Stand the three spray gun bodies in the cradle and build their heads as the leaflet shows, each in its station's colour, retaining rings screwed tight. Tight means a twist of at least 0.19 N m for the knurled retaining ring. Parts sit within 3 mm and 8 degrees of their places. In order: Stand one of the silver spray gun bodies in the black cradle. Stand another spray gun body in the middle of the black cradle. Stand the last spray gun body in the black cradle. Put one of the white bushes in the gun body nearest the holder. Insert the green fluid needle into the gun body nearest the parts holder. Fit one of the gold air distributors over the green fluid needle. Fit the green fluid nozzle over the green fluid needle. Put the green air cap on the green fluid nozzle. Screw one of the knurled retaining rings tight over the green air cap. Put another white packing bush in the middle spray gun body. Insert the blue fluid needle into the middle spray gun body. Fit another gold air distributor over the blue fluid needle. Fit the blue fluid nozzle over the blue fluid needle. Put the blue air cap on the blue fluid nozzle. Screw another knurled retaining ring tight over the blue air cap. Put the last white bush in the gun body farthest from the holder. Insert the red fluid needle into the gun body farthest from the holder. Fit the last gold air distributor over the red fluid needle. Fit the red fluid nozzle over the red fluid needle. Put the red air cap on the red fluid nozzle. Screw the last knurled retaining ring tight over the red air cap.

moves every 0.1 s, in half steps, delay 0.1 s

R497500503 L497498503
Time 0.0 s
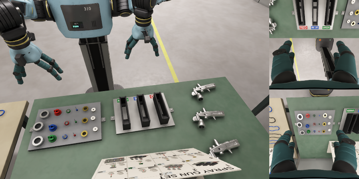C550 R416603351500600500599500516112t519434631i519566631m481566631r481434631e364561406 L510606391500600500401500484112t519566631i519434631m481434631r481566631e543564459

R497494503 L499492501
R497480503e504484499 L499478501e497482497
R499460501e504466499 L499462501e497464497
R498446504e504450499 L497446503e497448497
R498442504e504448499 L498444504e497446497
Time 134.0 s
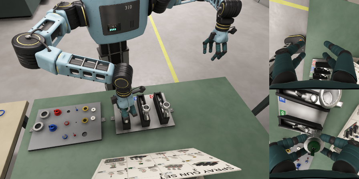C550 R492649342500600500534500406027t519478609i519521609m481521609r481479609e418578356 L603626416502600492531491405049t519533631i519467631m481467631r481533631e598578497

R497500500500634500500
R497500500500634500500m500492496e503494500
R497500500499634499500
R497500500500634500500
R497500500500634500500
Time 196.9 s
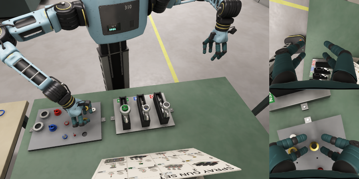C550 R446672346540591497493500400030t519477609i519523609m481523609r481476609e368586387 L603626416502600492531491405049t519533631i519467631m481467631r481533631e598578497

R496528501
R497522503
R499512501
hold
hold
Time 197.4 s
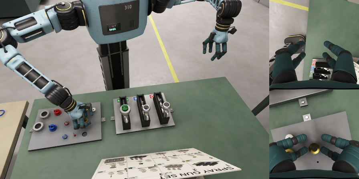C550 R445678346540591498493500400030t519477609i519523609m481523609r481476609e370587385 L603626416502600492531491405049t519533631i519467631m481467631r481533631e598578497

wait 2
Rt500505500i500495500m500495500r500510500
hold
Rt500505500i500495500m500495500r500505500
Rt500505500i500495500m500495500r500504500
Rt500505500i500495500m500495500r500500499
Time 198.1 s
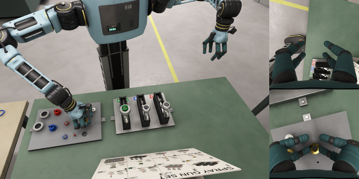C550 R445678346540591497493500400020t519482609i519518609m481518609r481484609e370587385 L603626416502600492531491405049t519533631i519467631m481467631r481533631e598578497

Rt500500499i500499499m500499499r500501499
Rt500500498i500498498m500497497r500504497
Rt500501498i500496497m500494496r500508496
Rt500504497i500494495m500491494r500510494
Ri500495496
Rt500502499i500497498
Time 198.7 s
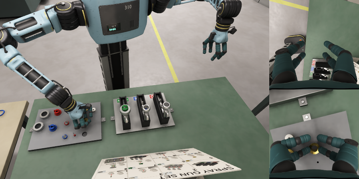C550 R445678346540591497493500400010t519486607i519513606m481518609r481483609e370587385 L603626416502600492531491405049t519533631i519467631m481467631r481533631e598578497

Ri500499500
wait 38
R499494501
R499482501
R500462500
R501442501
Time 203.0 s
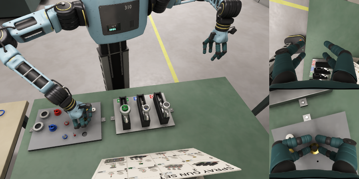C550 R445676346540591497493500400006t519488606i519510605m481518609r481483609e370587385 L603626416502600492531491405049t519533631i519467631m481467631r481533631e598578497

R513420502
R531402502
R554392500
R574392501
R585398502e532482452 Le501502499
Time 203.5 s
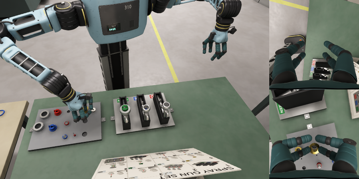C550 R451657346540591497493500400006t519488606i519510605m481518609r481483609e368584388 L603626416502600492531491405049t519533631i519467631m481467631r481533631e598578497

R591402502e542478439
R598408501e556472434
R605418503e569472427
R615432502e582468424
R622448501 Le496494501
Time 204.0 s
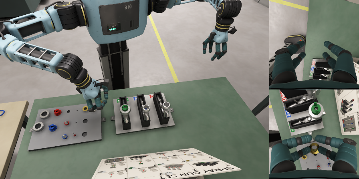C550 R472637346540592497493500400006t519488606i519510605m481518609r481483609e377580376 L603626416502600492531491405049t519533631i519467631m481467631r481533631e598578497

R627464502
R630480502
R632490503
R633496502
R627504502
